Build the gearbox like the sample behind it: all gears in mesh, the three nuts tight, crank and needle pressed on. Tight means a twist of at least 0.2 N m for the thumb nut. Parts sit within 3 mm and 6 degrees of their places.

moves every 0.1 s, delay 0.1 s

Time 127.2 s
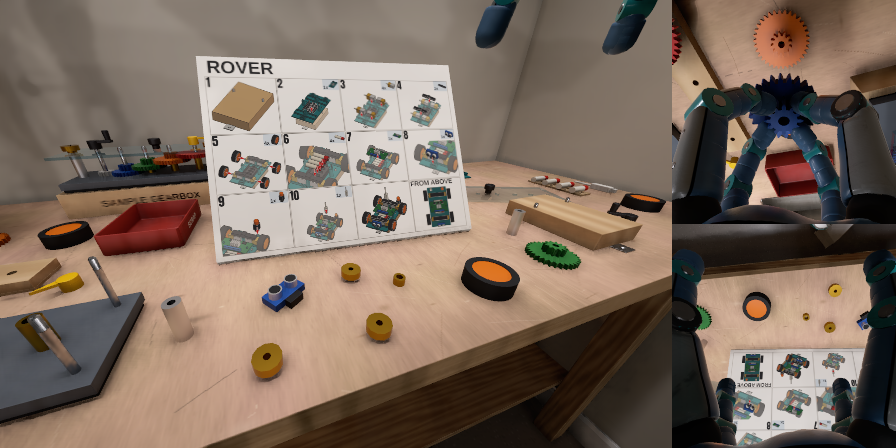C527 R537490286500600500414500551126t500427623i572500623m500572623r428500623e594467254 L361516329500600500425500567019t500516622i517500619m500483622r483500619e375426268 E532527

L500499499500501500500i489503495r511503495
Li489503494r511503494
Li489503494r511503494
L500498500i489503494r511503494
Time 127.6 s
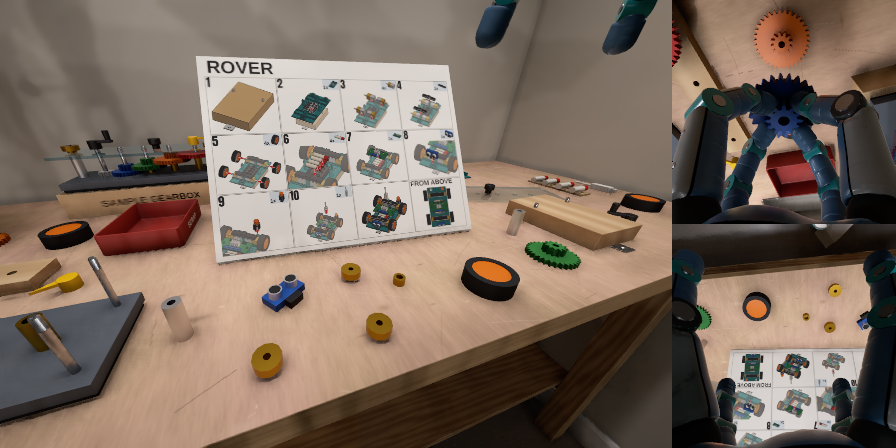C527 R537490286500600500414500551126t500427623i572500623m500572623r428500623e594467254 L361517329500600500426500567019t500516622i517500619m500483622r483500619e375426268 E532527

L500498501i489503495r511503495
Li489503495r511503495 B500500502
R499498500 L501498501i489504495r511504495 B500500504
R498498501500499500500 Lt500483490i489504494r511504494 B500500506
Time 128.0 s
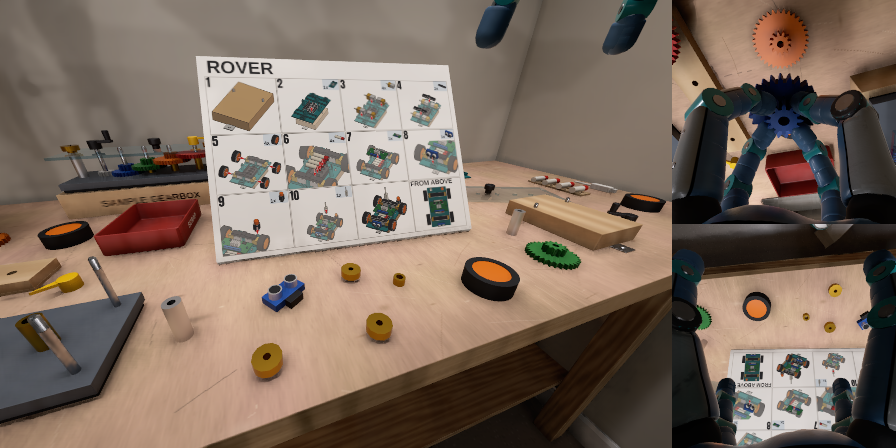C527 R537490286500600500414500551126t500427623i572500623m500572623r428500623e594467254 L361516329500600500426500567019t500516622i517500619m500483622r483500619e375426268 E532527

R497498501 L501498501i489504494r511504494 B500500507
R497498499 L502499501500501500500i489504494r511504494 B500500509
R497499499500499500500 L503499503i489504495m500519490r511504495 B500501510
R497499500 L505499505500501500500i489504495r511504495 B500501511
